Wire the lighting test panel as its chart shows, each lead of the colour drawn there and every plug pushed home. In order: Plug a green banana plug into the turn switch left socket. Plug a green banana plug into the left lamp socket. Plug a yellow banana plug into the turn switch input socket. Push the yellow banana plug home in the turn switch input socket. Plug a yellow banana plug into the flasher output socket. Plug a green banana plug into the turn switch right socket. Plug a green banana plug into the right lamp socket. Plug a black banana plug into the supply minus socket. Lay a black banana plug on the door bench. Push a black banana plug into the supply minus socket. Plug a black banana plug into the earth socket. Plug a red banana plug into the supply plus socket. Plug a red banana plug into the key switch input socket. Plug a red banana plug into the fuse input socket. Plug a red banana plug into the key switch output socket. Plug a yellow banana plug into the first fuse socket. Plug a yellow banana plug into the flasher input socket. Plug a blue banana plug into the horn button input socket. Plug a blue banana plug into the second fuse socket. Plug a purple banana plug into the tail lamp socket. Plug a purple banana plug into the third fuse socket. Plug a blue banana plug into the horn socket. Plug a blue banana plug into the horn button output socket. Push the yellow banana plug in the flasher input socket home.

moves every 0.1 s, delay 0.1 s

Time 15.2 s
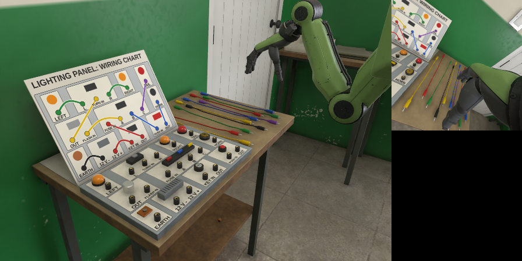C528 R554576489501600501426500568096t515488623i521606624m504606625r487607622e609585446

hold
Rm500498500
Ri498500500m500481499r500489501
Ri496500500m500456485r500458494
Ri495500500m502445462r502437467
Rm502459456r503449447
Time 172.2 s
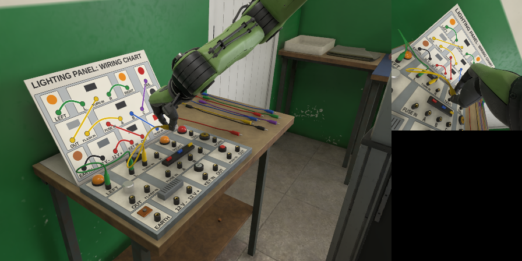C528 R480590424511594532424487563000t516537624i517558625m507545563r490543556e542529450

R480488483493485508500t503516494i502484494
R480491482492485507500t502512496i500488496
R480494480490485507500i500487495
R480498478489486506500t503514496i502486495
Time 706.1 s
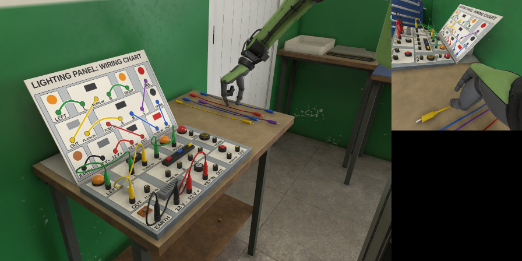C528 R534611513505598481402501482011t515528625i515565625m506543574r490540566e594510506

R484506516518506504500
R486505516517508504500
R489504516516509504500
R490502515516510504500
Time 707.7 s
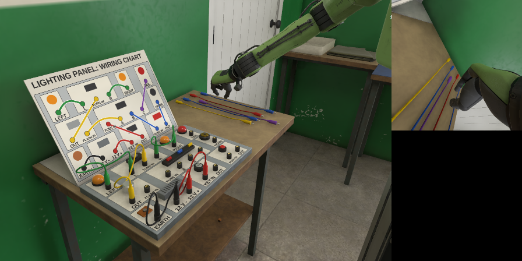C528 R526614538514586550415485550011t515528625i515565625m506543574r490540566e604532500

hold
hold
hold
hold
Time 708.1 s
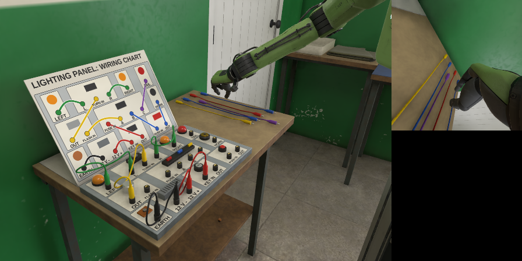C528 R526614539518585550418484556011t515528625i515565625m506543574r490540566e604535499

hold
hold
R501499500
hold
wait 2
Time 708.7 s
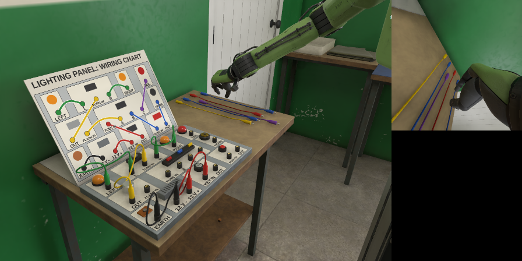C528 R526614539518585550418484556011t515528625i515565625m506543574r490540566e604534499

R501500500501503499500
R502499501502506499500
R503499502502509499500
R505499503502512499500
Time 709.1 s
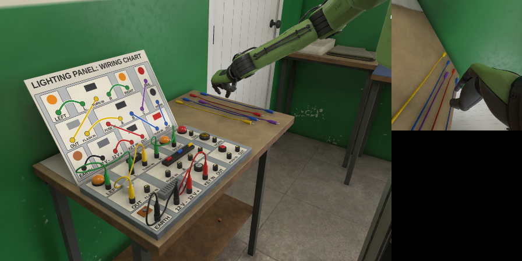C528 R527613540522584550422484560011t515528625i515565625m506543574r490540566e603536498

R506499503502515498500
R507498503502517497500
R508496504502519496500
R509495505502519495500
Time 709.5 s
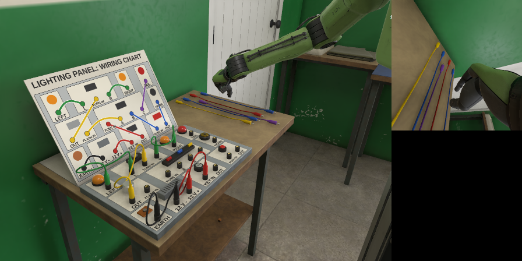C528 R530613541536581546437485576011t515528625i515565625m506543574r490540566e601543494

R509494504501519495500
R509494503500518495500
R509493503500518495500
R510493502499518495500
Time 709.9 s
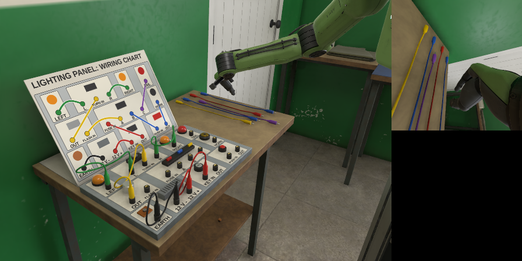C528 R535611543553578534459488591011t515528625i515565625m506543574r490540566e593549490

R510493502499519495500
R511493502498519495500
R511493500497518494500
R511493498497518495500
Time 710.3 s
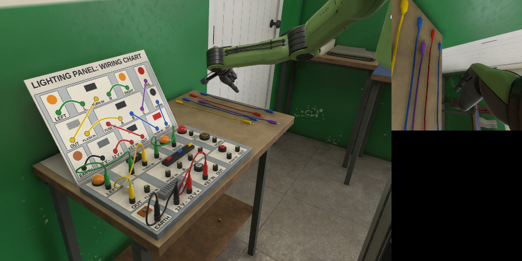C528 R540608544565574515485493599011t515528625i515565625m506543574r490540566e584551488

R511493497497518495500
R512494496496518495500
R513496495496518495500
R514498494496518495500
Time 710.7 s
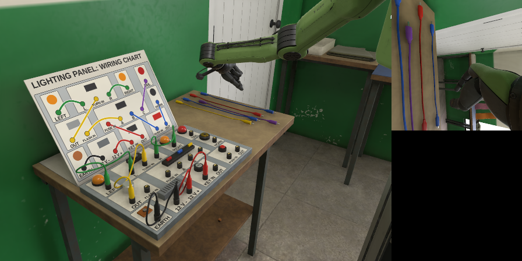C528 R546606541571570492512499599011t515528625i515565625m506543574r490540566e575550486

R515500492496518495500
R515501490496518496500
R515504488497518496500
R516507487497518496500
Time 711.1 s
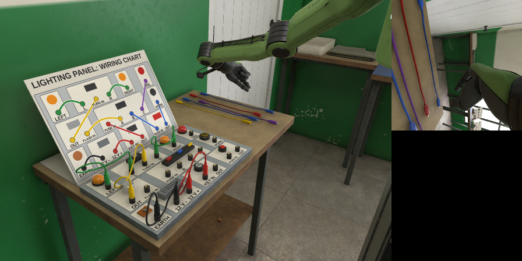C528 R553606537570564469538503592011t515528625i515565625m506543574r490540566e567548484

R517511485498517496500
R516514484499515497500
R513516484500512498500
R510515487501508499500
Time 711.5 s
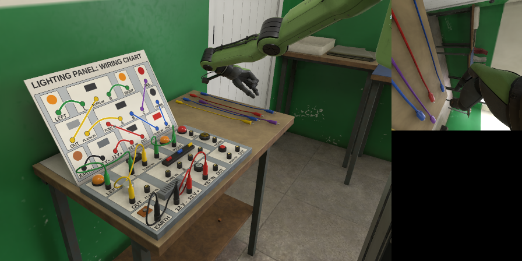C528 R560611530563559451560503580011t515528625i515565625m506543574r490540566e560546482

R507512490501505499500
R504508494
R501504497500501500500
hold
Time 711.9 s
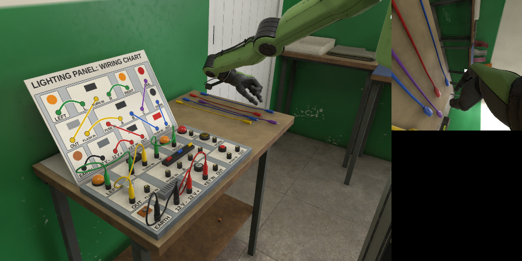C528 R562616526561559447565502576011t515528625i515565625m506543574r490540566e557546480

hold
hold
R500502500501500500500
R500504500501499501500
R500509500502498501500
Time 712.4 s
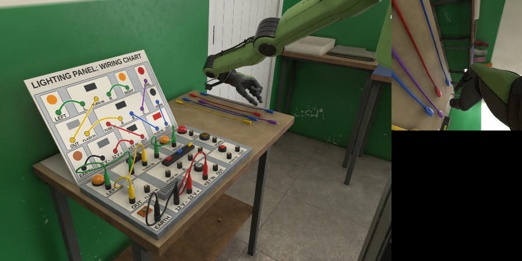C528 R562617526560560448565501576011t515528625i515565625m506543574r490540566e557546480

R500514499503497502500
R500516498503497502500
R500515498503498502500
R500513499503499502500
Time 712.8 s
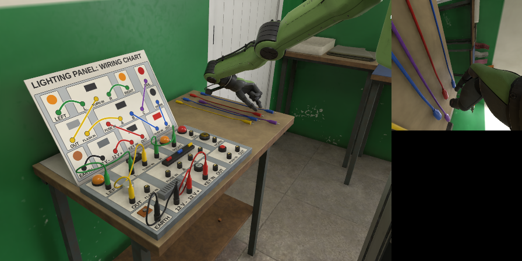C528 R562622526561563452562500579011t515528625i515565625m506543574r490540566e557548478

R500511500502499503500
R500508501502500503500
R500506500502500502500
R500504500
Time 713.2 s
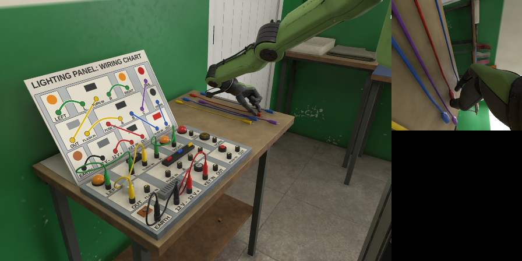C528 R562627526559567455561500579011t515528625i515565625m506543574r490540566e557549477

R500503499
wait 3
R500501500
Rt500505500i500496500
R499501499500500500500t500506500
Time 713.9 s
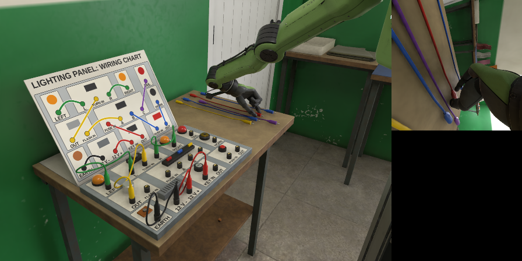C528 R562628526559568455561500579011t515528625i515565625m506543574r490540566e557549477

Ri500495500
Rt501506500i501495500
R500501500t501506500i501494500
Rt501506500i501493500
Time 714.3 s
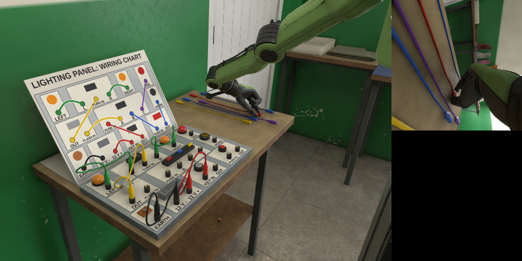C528 R562628525558568456561500579004t514534625i515562626m506543574r490540566e557550477

Rt501502499i501496499
Rt501512495i502487495m500500499r500500499
Rt502522491i504477490m500500497r500500497
Rt504529487i506471486
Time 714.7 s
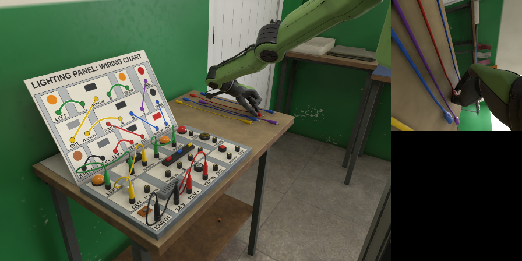C528 R562628526559568456561499579000t515537625i515560626m506544574r490540566e557550477

Rm500500497r500500497
Rm500500497r500500497
Rm500500497
Rm500500497r500500497
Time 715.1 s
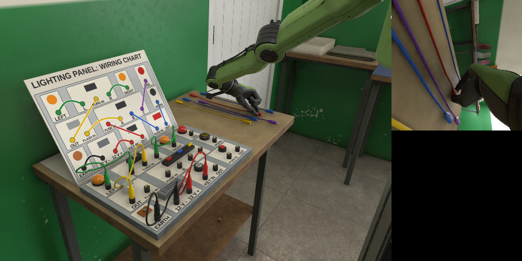C528 R562628526559568456561499579000t515538624i516560626m507544570r490540561e557550477

hold
Rm500500497r500501497
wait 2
R499499500m500500497r500501498
R499497500500501500500
R499493501500502499500t503524490i505474489m500501498r500501499
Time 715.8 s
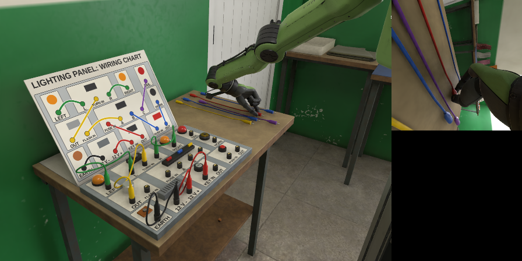C528 R562628526559568456561499579000t515538624i516559626m507544565r490542557e557550477

R500490502499503499500t502515494i503482493m500501498r500501499
R499487502499504499500t501512496i502486495
R499486501499504499500
R499489501500503499500
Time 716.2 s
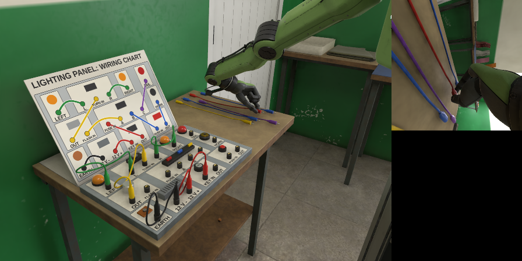C528 R561624526557567453564499577000t515537624i516560626m507545562r490543555e556547478

R499493500500502499500
hold
R500499500
hold
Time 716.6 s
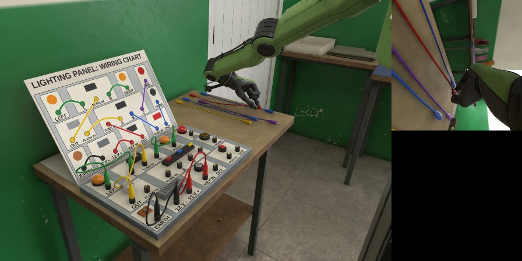C528 R561621526557566451566499575000t515537624i516559626m507545562r490543555e555546479

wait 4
R500500499
hold
hold
hold
R500498500
R500493500e500493500
R500486500e500485500
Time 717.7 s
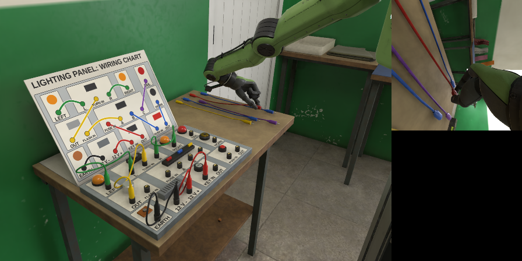C528 R561620526557566451566499575000t515537624i516559626m507545562r490543555e555546479

R501479499e500480500
R501473499e500477501
R500471499e501476501
R500474499e500477501
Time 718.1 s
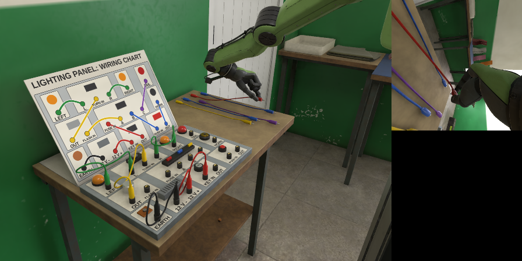C528 R561611526557565450567499575000t515537624i516559626m507545562r490543555e555538479

R501477499e500478500
R501477499e500478500
R501476499e500477500
R501476499e500478500
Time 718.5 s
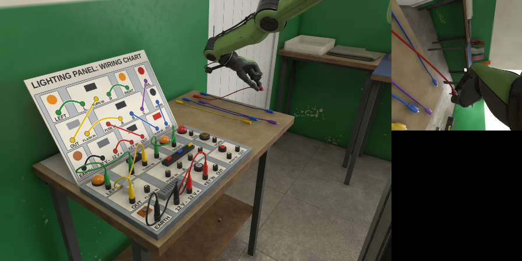C528 R561601526557565450567499575000t515537624i516559626m507545562r490543555e556528479

R501477499t502514495m500500501e500478500
R501480499e499478499
R501486499e499482499
R500493499
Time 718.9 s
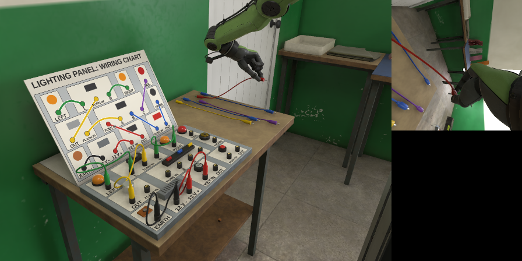C528 R561592526557566451567499575000t515537624i516559626m507545563r490543555e555518479

hold
hold
hold
hold
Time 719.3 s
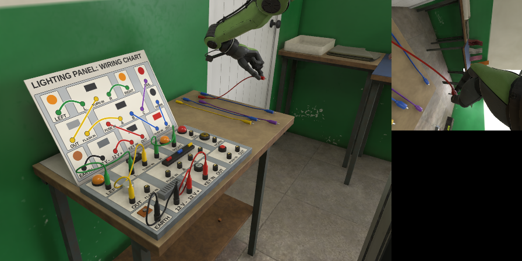C528 R561591526557566451566499575000t515537624i516559626m507545563r490543555e555516479

hold
hold
hold
R500499500499498500500
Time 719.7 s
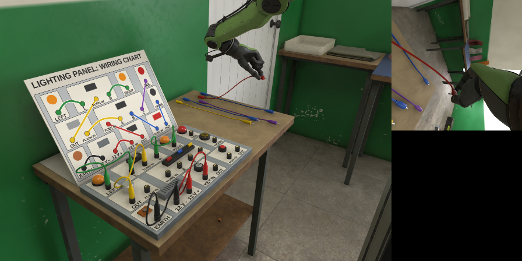C528 R561591526557566451566499575000t515537624i516559626m507545563r490543555e555516479

R499499500498496499500
R499497501496493498500
R499496502495490497500
R498494503494487497500
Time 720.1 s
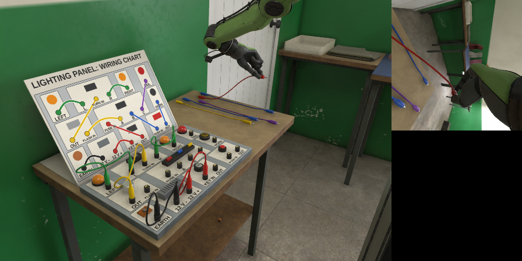C528 R561590527562562452560501580000t515537624i516559626m507545563r490543555e557518479

R499494504494484497500
R499493506494483497500
R499492507495483498500
R498490508496483498500
